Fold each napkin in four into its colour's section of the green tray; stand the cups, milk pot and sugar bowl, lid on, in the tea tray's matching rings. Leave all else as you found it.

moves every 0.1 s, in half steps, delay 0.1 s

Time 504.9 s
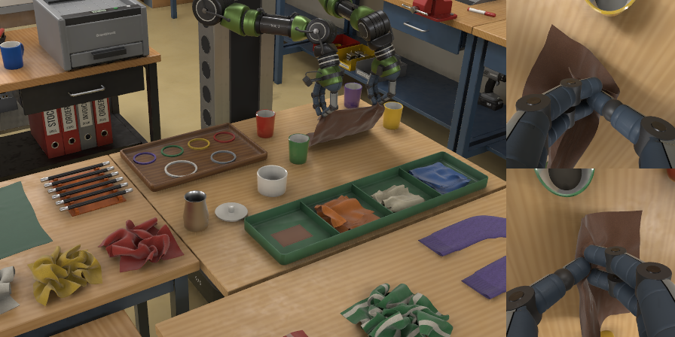C530 R555718705492599513450485585000t500491644i512503646m488503644e472653749 L600721732492599513575515436000t500505644i512501645m488496647e559653815

R505526495487510493500 L510526485487496491500
R502530502485508492500 L505530493487496489500
R497530508485506492500 L500532502485496490500
R490530519485502490500 L495532511485498490500
R485530528485500490500 L490532517485500490500
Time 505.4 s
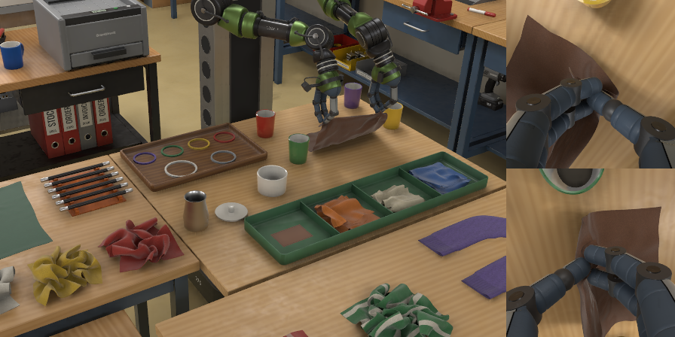C530 R556724704498600504454495589000t500491644i512503646m488503644e471653750 L602727729498600504578505437000t500505644i512501645m488496647e558653816

R482530534485500490500 L487530524485500492500
R480528535485500492500 L485528526485500492500
R480528535487500491500 L485526528487500493500
R480526535489500493500 L485522528489500493500
R480524537491500493500 L483520528491500495500
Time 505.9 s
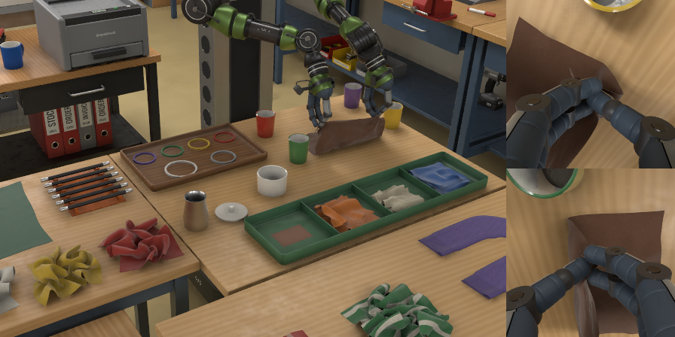C530 R552730710503600494454507589000t500491644i512503646m488503644e463653753 L600733733503600495578494437000t500505644i512501645m488496647e556652824

R480522535493500495500 L483520528491500495500
R480524535494500497500 L483522528493500495500
R480526533 L483524528
R479530531498500498500 L485524526
R481530528 L485526524
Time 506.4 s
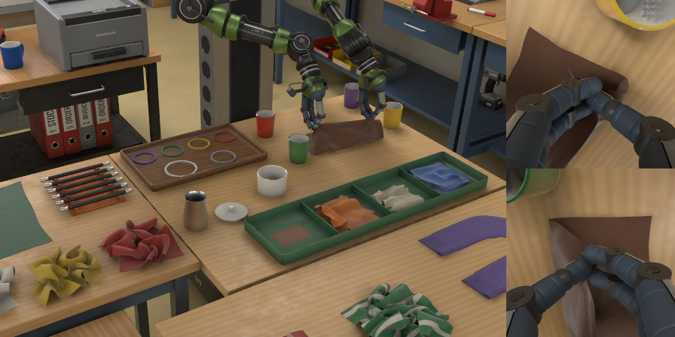C530 R549735717506599490454512588000t500491644i512503646m488503644e458653753 L597737738506599490577489438000t500505644i512501645m488496647e554651830

R483532526502500500500 L487528524
R485532524504500502500 L486528522502500502500
R486532522504500504500 L488526520504500504500
R488528520506500503500 L490524517506500503500
R492524515506500503500 L491520513506500503500
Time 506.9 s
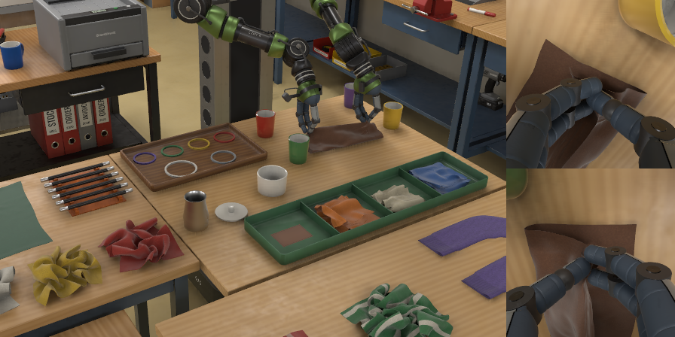C530 R546741722505599491454510588000t500491644i512503646m488503644e456653753 L594743743505599492578490438000t500505644i512501645m488496647e554650832

R493518511 L493516509
hold
R498506502502500502500
hold
hold
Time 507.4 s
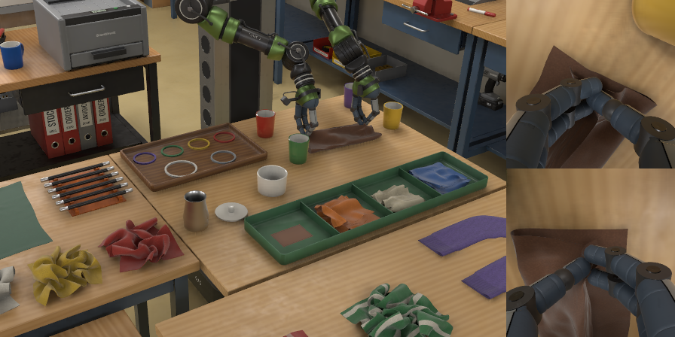C530 R545744723504600494454507589000t500491644i512503646m488503644e457653753 L593745744504600494578493437000t500505644i512501645m488496647e554651832

hold
hold
hold
hold
R498498502
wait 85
R498500502502500502500 L498500504502502504500
R498500502506500503500 L495500507507502507500
R496502502513500507500 L495500509511502511500
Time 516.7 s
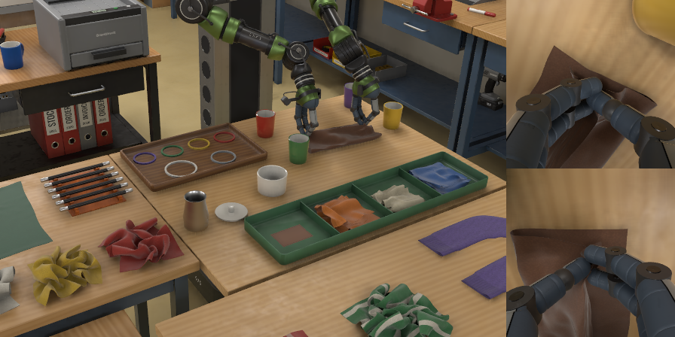C530 R545744723503600494454506589000t500491644i512503646m488503644e458653753 L593745744504600494578493437000t500505644i512501645m488496647e554651831

R496506502517500510500 L493500511516502512500
R498510502 L497504508513502511500
R498512500509500507500 L498508504
R500512500 L500510500
R500510498 L500510498
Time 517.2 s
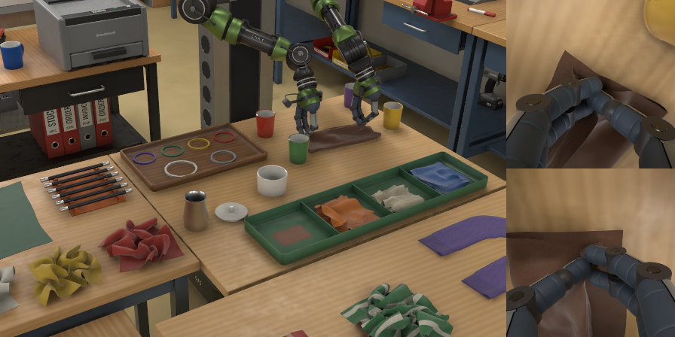C530 R544746724498600503454497589000t500491644i512503646m488503644e460653753 L592746746497600502577504436000t500505644i512501645m488496647e554651829

L500506498
hold
hold
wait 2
R500502502 L500502500
R500504502 L500504502
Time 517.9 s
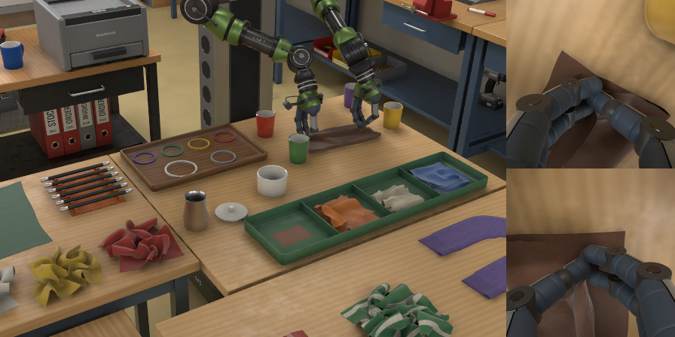C530 R545747723498600504454496589000t500491644i512503646m488503644e462653753 L593747745497600503577504436000t500505644i512501645m488496647e555651828

R500506502 L498508502
R498506500 L498508502
R498506500 L498508500
R498506500 L498508500
R498506500 L498508502
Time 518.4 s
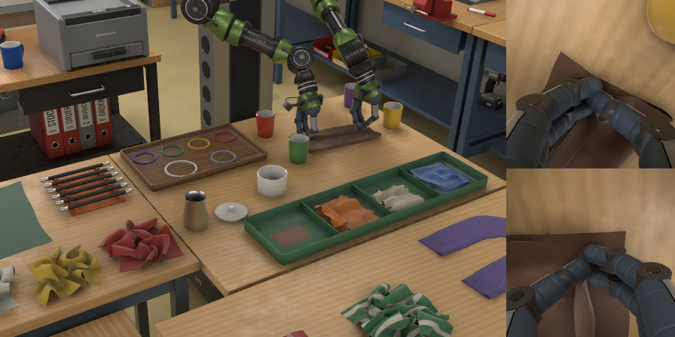C530 R545748724498600504454496589000t500491644i512503646m488503644e462653753 L593749745497600502577504436000t500505644i512501645m488496647e555652827

R498506502 L498508502
hold
hold
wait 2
R498502502t500509495i500492496m500496498 L498506504t500489494i500506496m500509495
R496502504t500498499i500505499m500507501 L497506506t500503499i500492500m500496499
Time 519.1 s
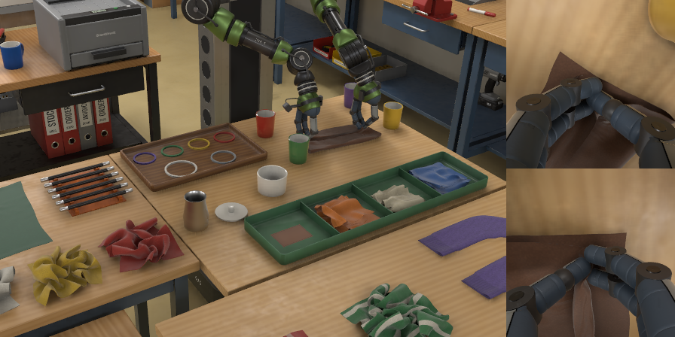C530 R545749724498600503454496589000t500491644i512503646m488504644e463653752 L592749745496600502577504436000t500505644i512501645m488497647e555652827

R495502507t500488501i500516500m500517502 L495506511t500515501i500485501m500484500
R495502509t500485502i500519501m500519502 L493506513t500519502i500479502m500482501
R495500509t500484503i500519502m500516502 L493504513t500521502i500481501m500480501
R493500509t500486502i500511501m500511501 L493504511t500519503i500483502m500483501
R495502507t500488502i500504500m500504500 L495504509t500517502i500486501m500487500
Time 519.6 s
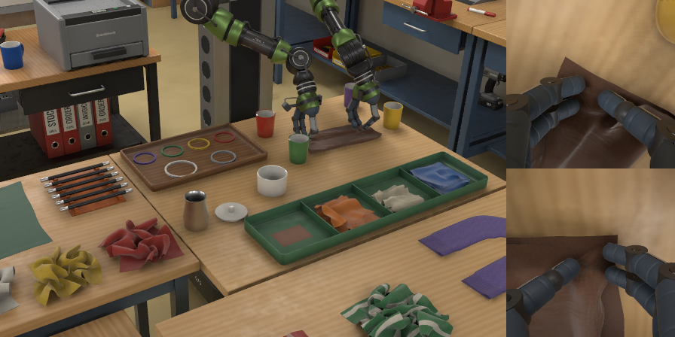C530 R544749725498600503454496589024t500480644i512521646m488522646e462653753 L592749747497600502577504436018t500518643i512484645m488480646e555651828

Rt500491502m500500501 Lt500514502i500493501m500493500
Ri500499500m500498500 Lt500505502i500502500m500501500
Lt500493499i500509498m500508499
Lt500486497i500514497m500514498
Rt500497501 L500508502502500502500t500483495i500514496m500515497
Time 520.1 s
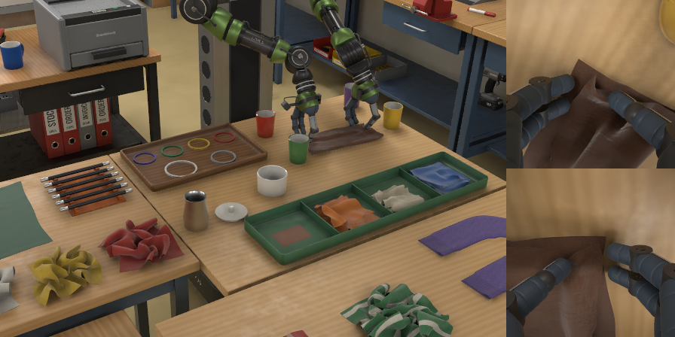C530 R544749726498600503454496589032t500473645i512523646m488523647e461653753 L591749748497600502577503436028t500523644i512479646m488476646e554651829

Rt500498501
Lt500495499i500505499m500505499
Rt500499501 Lt500502502i500500501m500500501
Lt500504503i500498502
Rt500499501 Lt500505503m500497502
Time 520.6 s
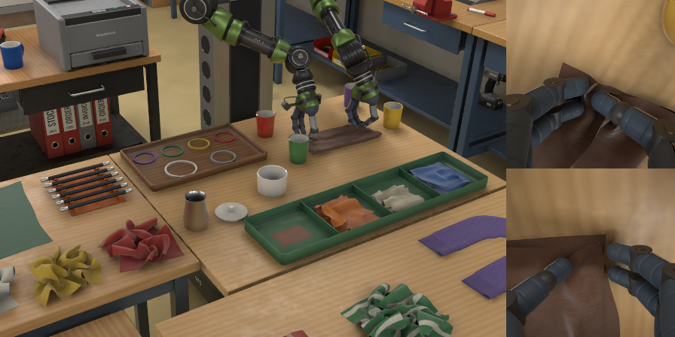C530 R544749726498600503454496589032t500474646i512523646m488523647e461653753 L591750748496600503577505436004t500510641i512490644m488487644e554651828

Rt500500501 Lt500505503i500498502
Lt500505503i500498501m500497501
Rt500500501 Lt500505503i500498501
Rt500501501
L498502500i500498501m500499501
Rt500501500 L500498500t500506502i500497501m500498501
Rt500501500 L500494500t500509502i500494501m500497501
L500486500500502500500t500510503i500493501m500496501
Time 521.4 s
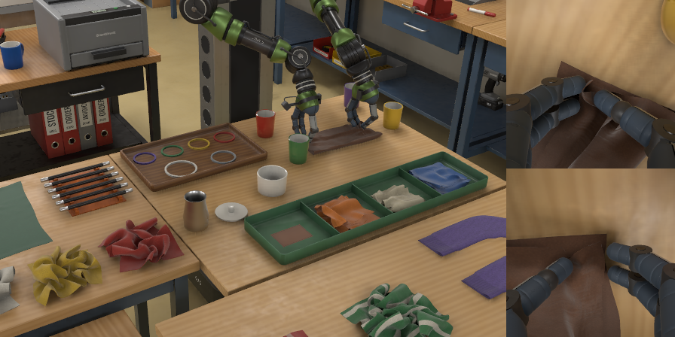C530 R544749725498600503454497589030t500475646i512523646m488523647e461653753 L591749748496600503577504436009t500512643i512487646m488483646e554651829

Rt500501500 L500478500500504500500t500508502i500494501
Rt500501500 L502472496500510500500t500505501i500496500
L503470490500514502500t500502500m500499500
Rt500501500 L506474485498518502500
L508480479498520502500t500499500
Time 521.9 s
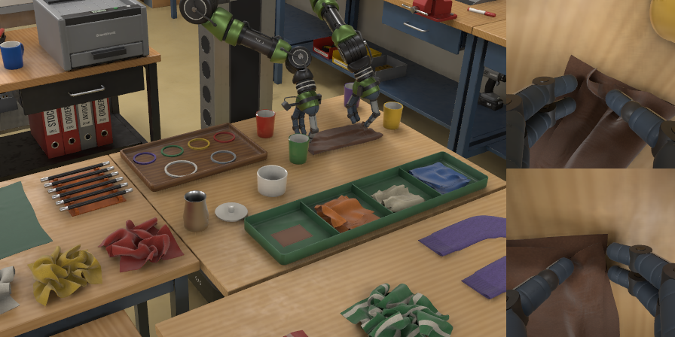C530 R544749725498600503454497589030t500476646i512523646m488523647e461653753 L591745747496600503574505433026t500523646i512479647m488480647e554651830

Rt500502499 L509490477498522502500
L509496475498524502500
L507502477498522502500
L506506481498518500500
Rt500500501 L503506490498512500500
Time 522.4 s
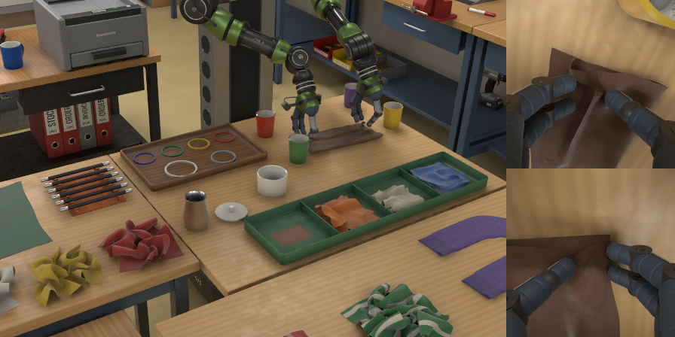C530 R544749725498600503454496589028t500478645i512523646m488523647e461653753 L593743742495600503563505422025t500522646i512479646m488479647e554651827

Rt500499501
hold
hold
Rt500498501
hold
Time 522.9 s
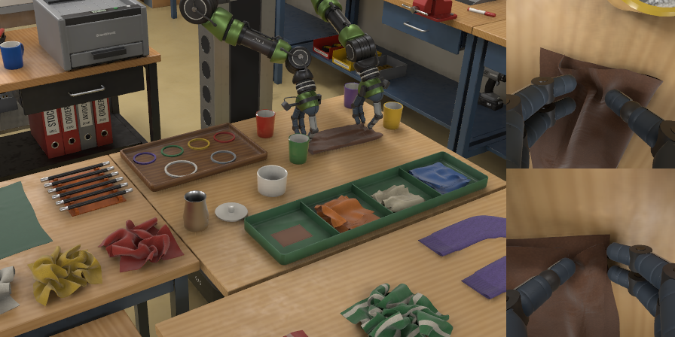C530 R544749725498600503454496589028t500477645i512523646m488523647e461653753 L594744741495600502559505419025t500522646i512479646m488479647e554652826

Lt500504500i500496500m500496500
L498500500502502498500t500505500i500495500m500495500
Rt500498501 L496504500503504494500t500505500
L496508500505508487500
L496512500506510483500
Rt500497501 L496512500506508485500
L496514500
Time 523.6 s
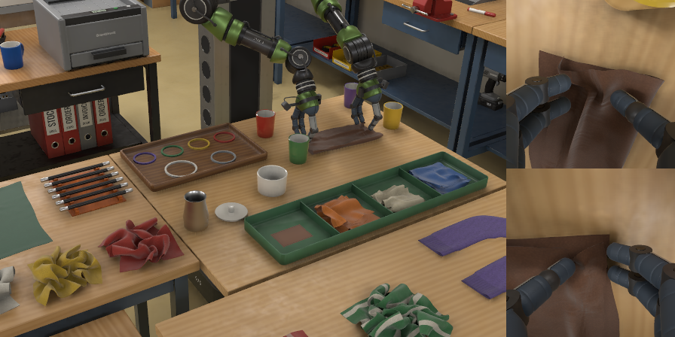C530 R544749725498600503454496589028t500477645i512523646m488523647e461653753 L593745741500600504556503417035t500527646i512474646m488475647e555652826

L496512500
hold
L498506502
hold
Rt500497501
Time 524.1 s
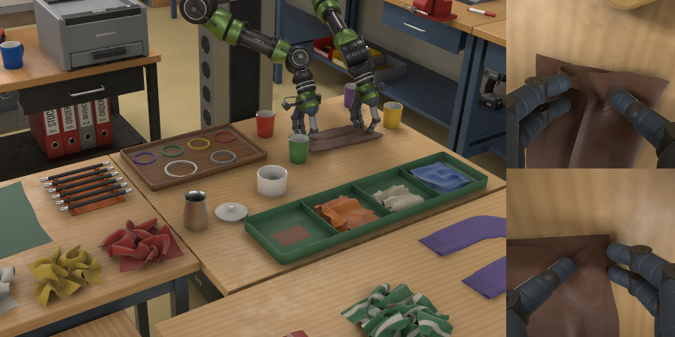C530 R544749725498600503454496589028t500477645i512523646m488523647e461653753 L593747741504600506555503416036t500527646i512474646m488474647e556652825

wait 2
Rt500496501
L500504500
L500506500
L500508500
L500508500
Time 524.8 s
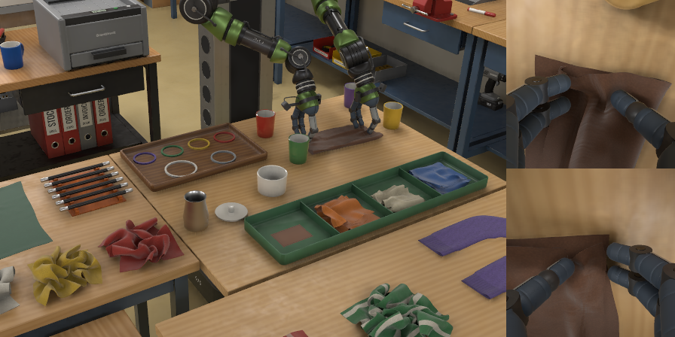C530 R544749726498600503454496589029t500477645i512523646m488523647e461653753 L593748741504600506555503416036t500527646i512474646m488474647e556652825

L500508502
L498510502
hold
L498508502
hold
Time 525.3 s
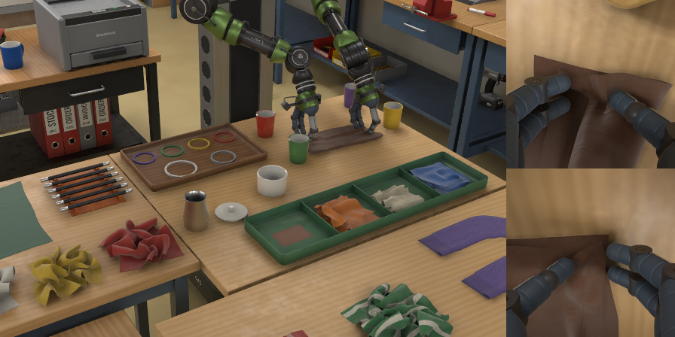C530 R544749726498600503454496589029t500476645i512523646m488523647e461653753 L593749741505600506555502416035t500526645i512474646m488474647e556652824

hold
L498506504t500511500i500491500m500490499
L497506506t500515500i500487500m500486499
L495504509t500517500i500486500m500485499
L493504511t500515501i500489500m500488500
L493504511t500511501
L493504511t500504501i500499500m500499501
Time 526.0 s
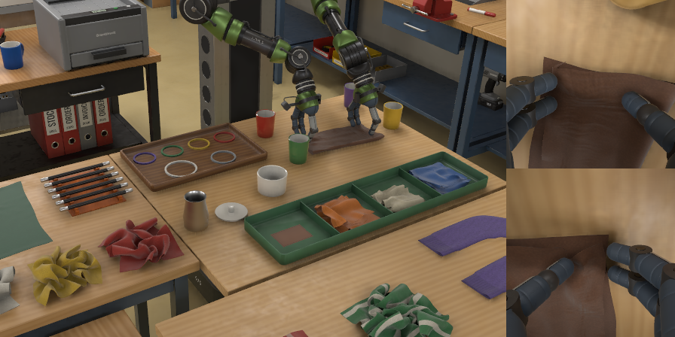C530 R544749726498600503454496589029t500476645i512523646m488523647e461653753 L593749742505600506555502416061t500539645i512461647m488461646e556652825

L495506509t500491499i500508499m500508500
L497506506t500482498i500514499m500514499
Lt500495500i500504500m500504500
Lt500495500i500505500m500505500
Lt500492499i500508499m500508499
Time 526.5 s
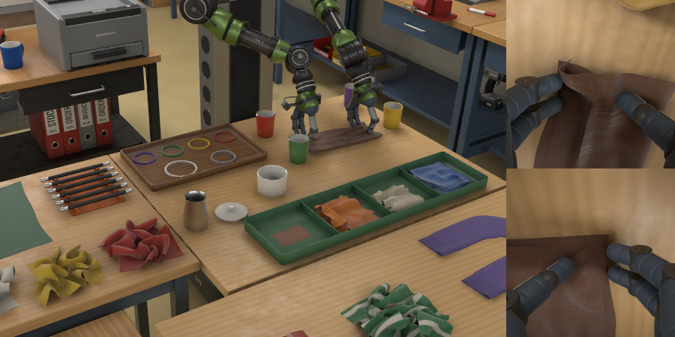C530 R544749726498600503454496589029t500476645i512523646m488523647e461653753 L592749743505600505555502416047t500532644i512468646m488467646e555652827

Lt500492499i500508499m500508499
Lt500495500i500505500m500505500
Lt500498500i500503500m500503500
Lt500499501
Li500502500m500502500
L498502502t500500501
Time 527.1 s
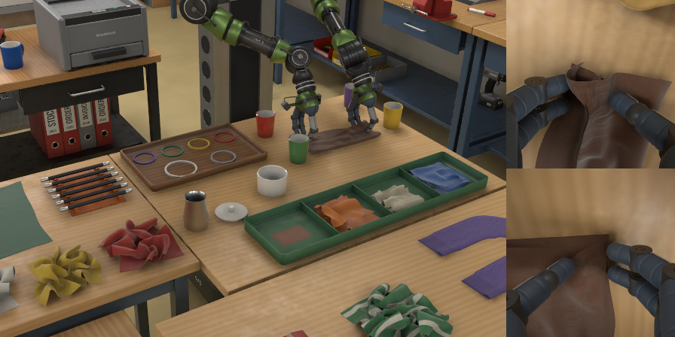C530 R544749726498600503454496589029t500476645i512523646m488523647e461653753 L592749743505600506555502416035t500526644i512475646m488474646e555652827

L498500504i500500501
L498496504m500500501
L496490504t500501501
L498484502500500500500
L498482500496502498500
L496484496492504499500
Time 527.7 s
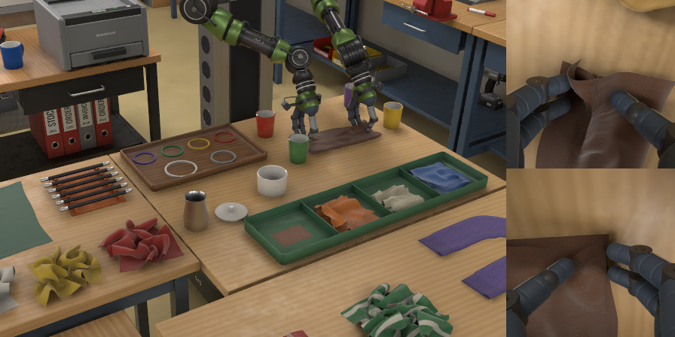C530 R544749726498600503454496589029t500476645i512523646m488523647e461653753 L592748744504600506555502416035t500527645i512475646m488475646e555651828

L493486491486506498500t500506500i500493500m500493500
L490488483484506498500t500510500i500488500m500489500
R500500500500500500500 L500504504504498500500i500489500
hold
hold
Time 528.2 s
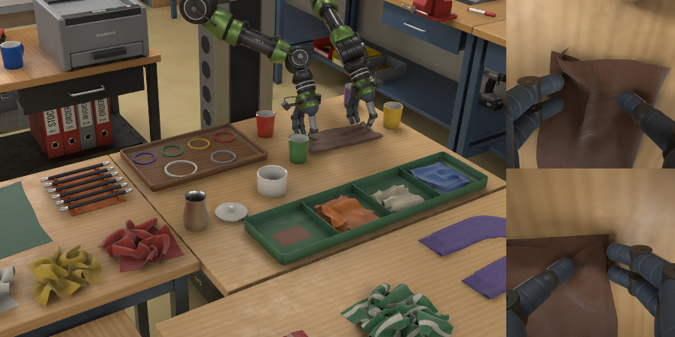C530 R544749726498600503454496589029t500476645i512523646m488523647e461653753 L591746742506600500553497415052t500535645i512466647m488466647e554651830

hold
Rt500498501
L500498498498500500500
Rt500499500 L498494496496502500500
Rt500499500 L497492490492504499500
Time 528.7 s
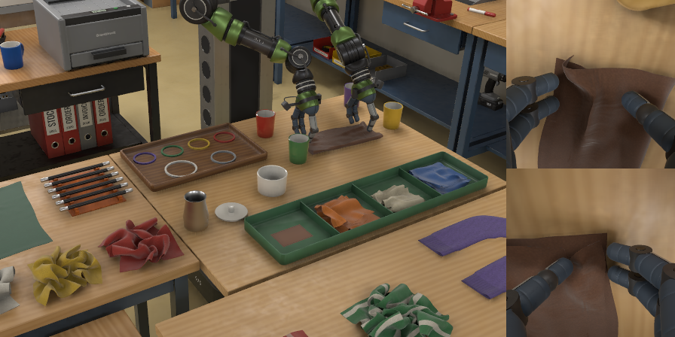C530 R544749725498600503454497589030t500475646i512523646m488523647e461653753 L591747744505600504554500416056t500537645i512464646m488464646e555651829

L496490486486504498500
L496492484482506498500
Rt500499500 L494494485480506498500
Rt500500501 L496498486482506498500
Rt500501500 L497504490
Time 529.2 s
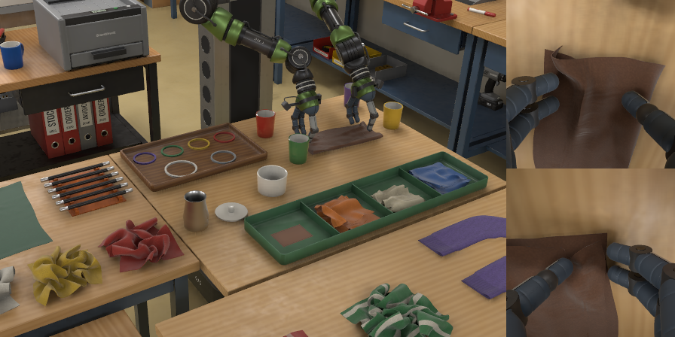C530 R544749725498600503454496589030t500475646i512523646m488523647e461653753 L591745741506600495552492415056t500537645i512464646m488464646e554651831

L499508492492502499500
L499510494
L500510498
hold
hold
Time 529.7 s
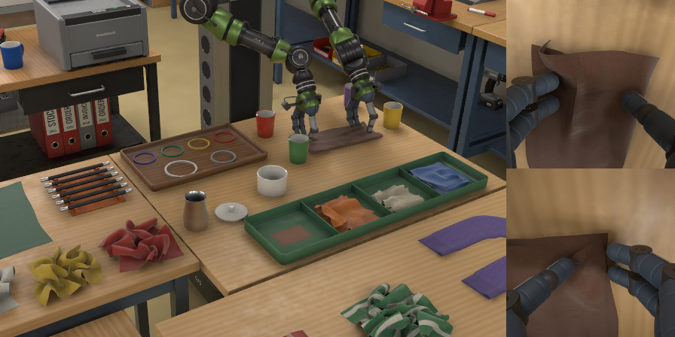C530 R544749725498600503454496589029t500476646i512523646m488523647e461653753 L591747739506599489550487414056t500537645i512464646m488464646e554651831

hold
L498500500
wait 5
L498502502
hold
L500504500
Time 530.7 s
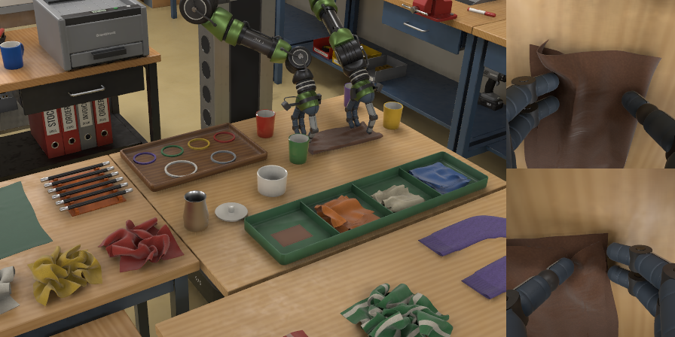C530 R544749725498600503454496589029t500476646i512523646m488523647e461653753 L591747739506599489550487414056t500537645i512464646m488464646e554651831

L500504500
Rt500500499
hold
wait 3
Rt500501501 L496502504
L493502511
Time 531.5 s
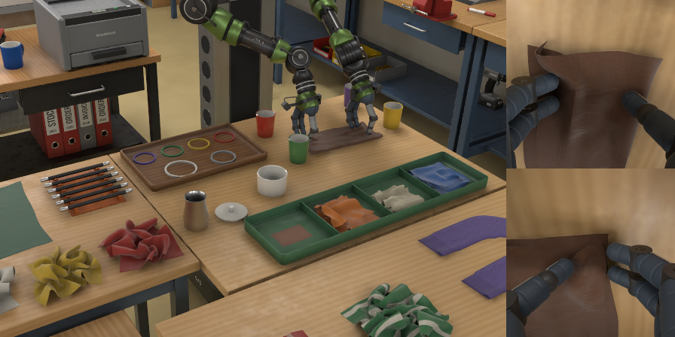C530 R544749725498600503454496589029t500476645i512523646m488523647e461653753 L591748739506599489550487414056t500537645i512464646m488464646e554651830

L492502515m500499500
L490502517
L490504517
Rt500499500 L490504515
L493504513i500498501m500498501
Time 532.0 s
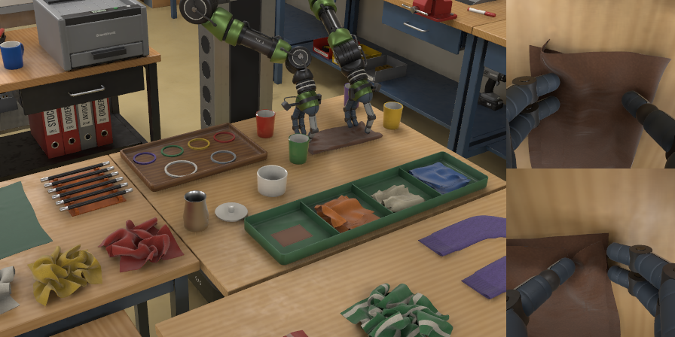C530 R544749725498600503454496589028t500477646i512523646m488523647e461653753 L589748741506599489550487414055t500537645i512465646m488465646e553650832

hold
Li500497501m500497501
Lm500496501
Li500496501
Lm500495501
R498498500t500495500i500504500m500504500 L498502504t500496500i500502500m500502500
R498486498t500489500i500508500m500508500 L498494504t500495500i500504500m500504500
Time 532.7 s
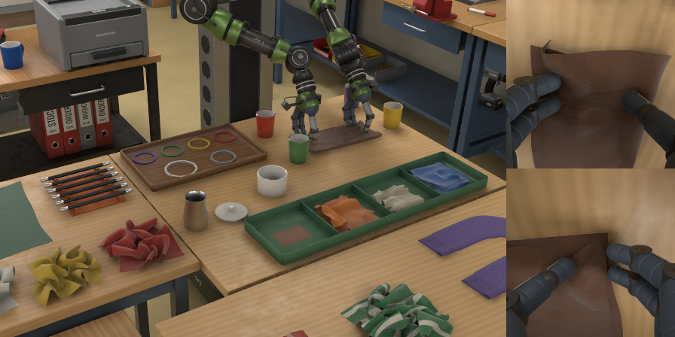C530 R544749725498600503454496589029t500476645i512523646m488523647e461653753 L589748742506599489550487414055t500537645i512465647m488465647e553650834

R496472496t500488500 L496484502t500499500i500501500m500501500
R495452493t500493500 L496470498498498500500t500496500i500504500m500504500
R491436489t500499500 L496458496500494500500t500498500i500501500m500502500
R484424484t500502500 L494454497500484504500t500494499i500505499m500505499
R479418478498500498500 L490454497503474506500t500499500i500501500m500501500
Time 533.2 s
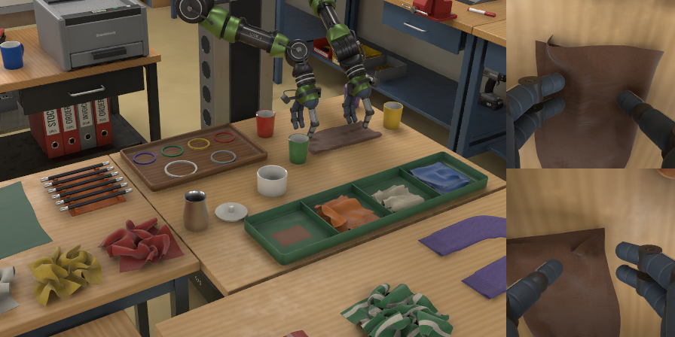C530 R543741724498600503454496589047t500466645i512531647m488531647e458653753 L588743742506599489552487415046t500532645i512469647m488469647e553649836

R475416475 L487456495503466508500m500499500
R473418473496500498500 L487460493503464508500t500502501i500498501
R470422471 L487462491503462508500i500499500m500499500
R470428471496502498500 L485466492503462508500
R470432471 L483468492503462508500
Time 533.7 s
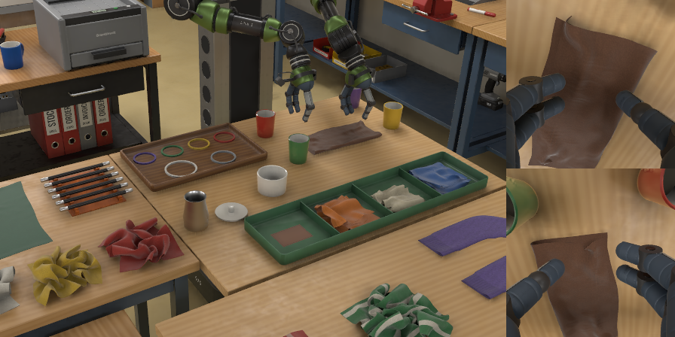C530 R538725719499600501454498589046t500468645i512531647m488531647e450652756 L586735741503600492570492429046t500532646i512469647m488469646e555649837

R471436473 L485470492503462508500
R473440473 L485472492503462508500
R475442475498502500500 L485472490503462506500
R477446475498504500500 L485474490502462504500
R477448477 L483476490504462502500
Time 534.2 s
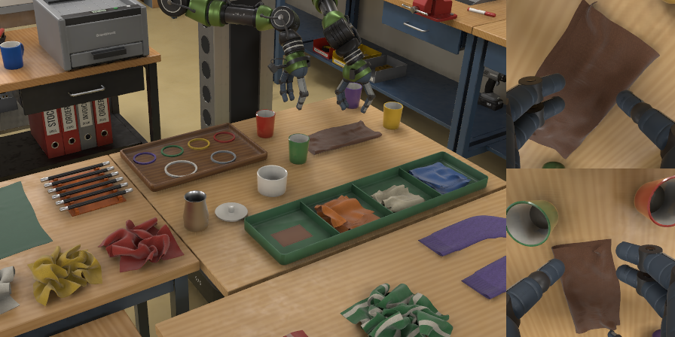C530 R533714714500600500455500589046t500468645i512531647m488531647e445650760 L583730739500600494585496447046t500532646i512469646m488469646e558650834

R479450476500504500500 L485476490504462500500
R479450478500504500500 L482476488504462500500
R481452478500504500500 L482478488504462502500
R481454478 L484478488504462502500
R482458480500504500500 L484480488504460502500
